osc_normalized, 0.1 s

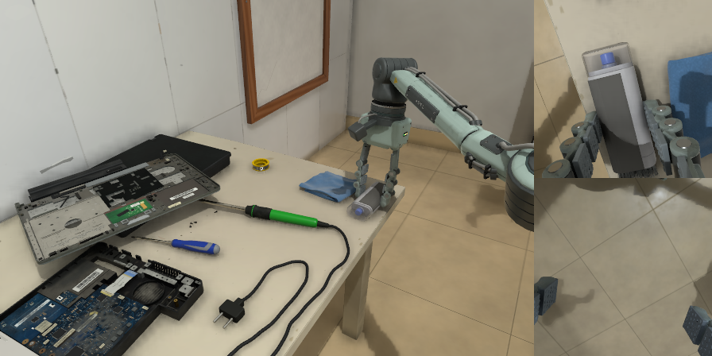R 548 90 189, 0 0 -100, 0 100 0, 116. L 470 600 29, -9 11 -99, 78 63 0, 43. Camera -154 906 465, 85 -12 -50, -17 -98 -5

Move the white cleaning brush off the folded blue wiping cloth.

[0.000, 0.000, 0.000, 0.000, 0.000, 0.000, -1.00, 0.000, 0.000, 0.000, 0.000, 0.000, 0.000, 0.00]
